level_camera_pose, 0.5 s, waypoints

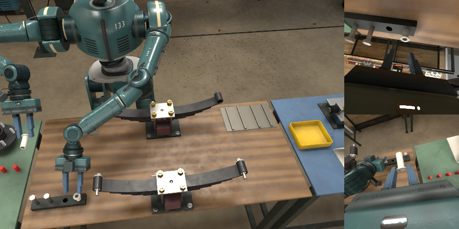R -499 743 522, 9 71 -70, -99 0 -12, 27. L -351 907 394, -4 70 -71, 100 0 -5, 38. Base. Camera 1004, 1 77 64, 100 -1 0
R375686380509571430401500488027 L412727348496570429600500495038 B500500500

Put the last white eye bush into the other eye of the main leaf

R375686380509571430401500488000 L413738349496570429600500495048
